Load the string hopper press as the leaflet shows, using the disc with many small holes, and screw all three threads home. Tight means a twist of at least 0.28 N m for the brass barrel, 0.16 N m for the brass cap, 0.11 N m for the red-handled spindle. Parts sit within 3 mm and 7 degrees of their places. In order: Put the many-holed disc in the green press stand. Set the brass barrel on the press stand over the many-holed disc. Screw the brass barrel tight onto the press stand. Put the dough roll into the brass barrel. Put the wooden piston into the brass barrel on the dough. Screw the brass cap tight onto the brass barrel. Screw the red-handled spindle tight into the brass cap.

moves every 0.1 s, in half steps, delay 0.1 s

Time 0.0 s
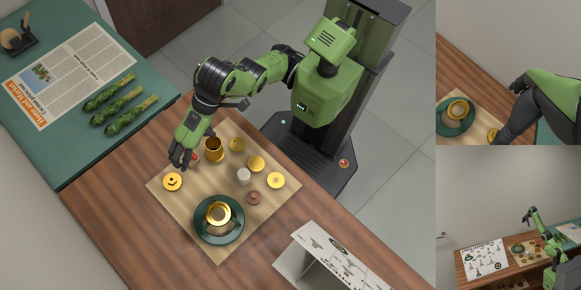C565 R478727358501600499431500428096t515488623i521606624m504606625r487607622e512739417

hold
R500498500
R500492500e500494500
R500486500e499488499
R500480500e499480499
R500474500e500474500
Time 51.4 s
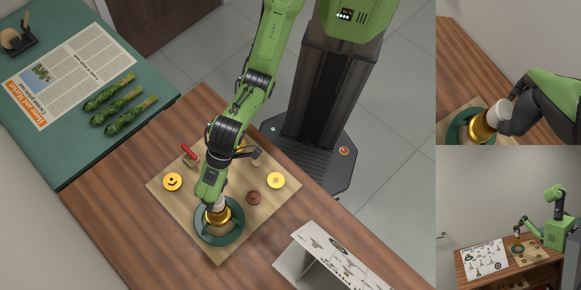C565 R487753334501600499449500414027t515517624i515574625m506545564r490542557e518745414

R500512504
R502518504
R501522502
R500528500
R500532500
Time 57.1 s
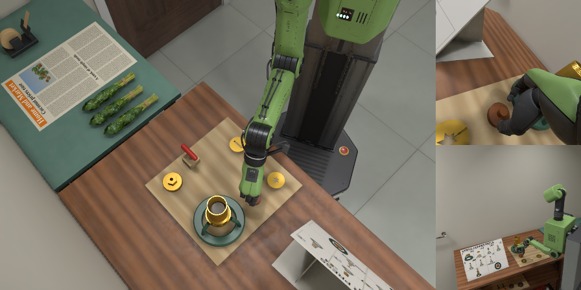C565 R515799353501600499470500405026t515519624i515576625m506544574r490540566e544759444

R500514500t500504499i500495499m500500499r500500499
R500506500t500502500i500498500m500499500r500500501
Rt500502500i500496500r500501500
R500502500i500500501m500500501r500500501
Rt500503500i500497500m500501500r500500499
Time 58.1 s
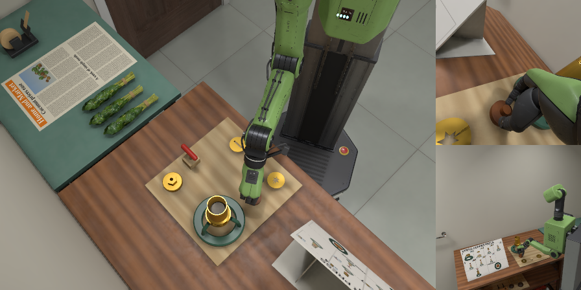C565 R515802353501600500470500405014t515526624i515566626m506544574r490540566e544759444

Ri500494500
Rt500504500i500494500
Rt500505500i501494500
Rt500502499i501497499
Rt500507498i501492497m500500499r500501499
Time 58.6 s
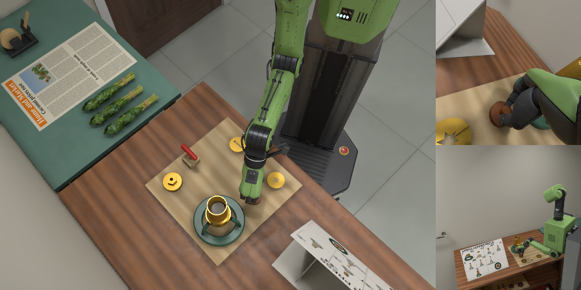C565 R515802353501600499470500405007t515530625i516560627m506544574r490540566e544759444

R500500500t501512496i502488495m500500497r500500497
Rt501514496i502487495
Rm500500497r500500497
R500498500m500500497r500500497
R499488498m500500497r500500497
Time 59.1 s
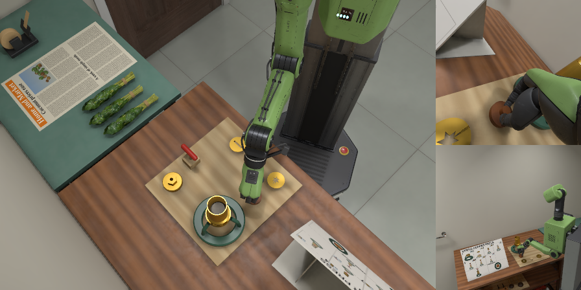C565 R515802353501600500470500405005t515531624i516558625m506544570r490540562e544759444

R496474497t502514496m500500497r500500497
R493458495500502500500
R489444492m500500497r500501497
R481428485500504500500
R473416482500504500500m500500497r500501498
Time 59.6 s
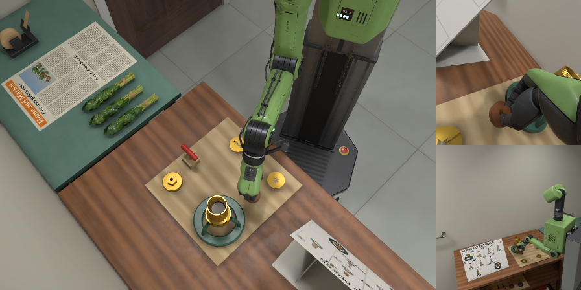C565 R513792351501600499469500405006t515531624i516558625m506544566r490541558e543759442

R470410481500506500500
R470412481500508500500m500501498r500501499
R469412480500508500500
R468410476502508499500
R460418469502510499500r500501500
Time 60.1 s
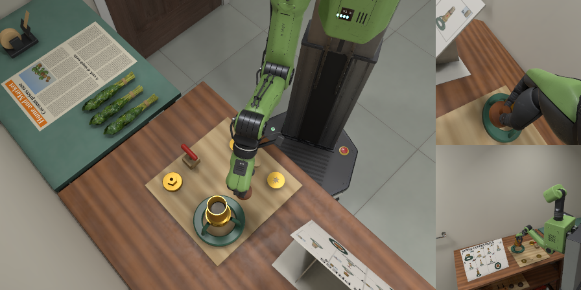C565 R505768346501600499463499407006t515531624i516558625m507545563r490542556e535756432

R448428464500514500500
R438452462500516500500
R436474463500518500500
R447502471500514500500
R462520479500508500500
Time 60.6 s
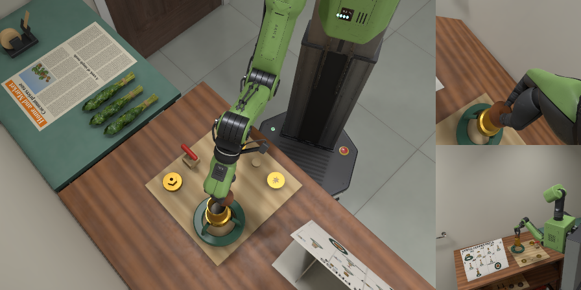C565 R491755337502600499451500413006t515531624i516558625m507545563r490543556e522748418

R480524488
R491516496498502501500
R498508501
hold
R500500500
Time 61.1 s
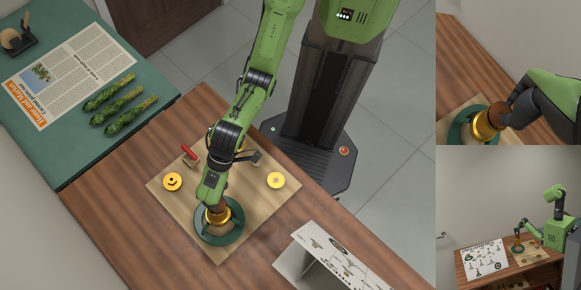C565 R488759334501600499448500414006t515531624i516558625m507545563r490543556e520747417

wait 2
R497502499
R496504500
R497504499
R499506498
R500506500500500500500
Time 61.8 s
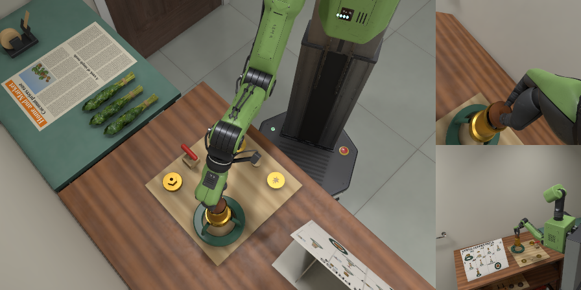C565 R487760334501600499448500414006t515531624i516558625m507545563r490543556e519747417

R501506502
R500504500
R500504500
R500506500
R500508500
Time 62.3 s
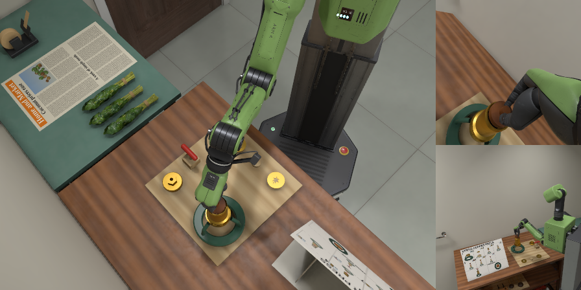C565 R487762334501600499448500414006t515531624i516558625m507545563r490543556e519747417

R500508500
R500510500
R500510500
R500508500
hold
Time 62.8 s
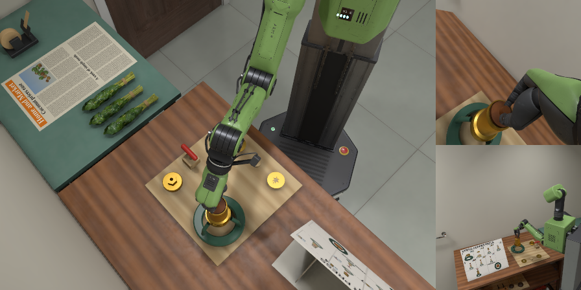C565 R487764334501600499448500414006t515531624i516558625m507545563r490543556e520748418

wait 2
Rt501507498i501494498
Rt500499500i500499500
Rt500498500i500501500
Rt500498500i500503500
Rt500497500i499504500
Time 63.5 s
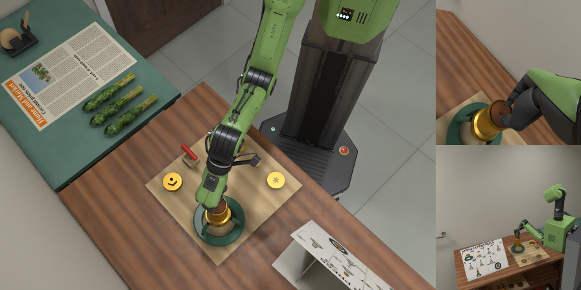C565 R487765334501600499448500414009t515529624i516559626m507545563r490543556e520748418

Rt500493500i499510500m500500502r500499502
Rt500486500i499517500m500498506r500499505
Rt500479500i500523500m500499504r500499505
Rt500477500i500524500m500499507r500499506
Rt500485500m500500506r500499505
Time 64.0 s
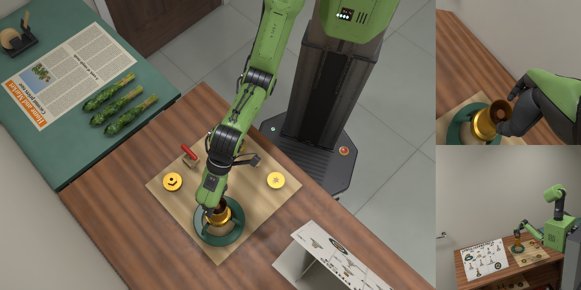C565 R487765334501600499448500414038t515510625i515582626m507544568r490542561e520748418

Rr500499504
hold
R498498501
R496494505500502500500m500500501
R488492511500506500500
R477498521500510500500
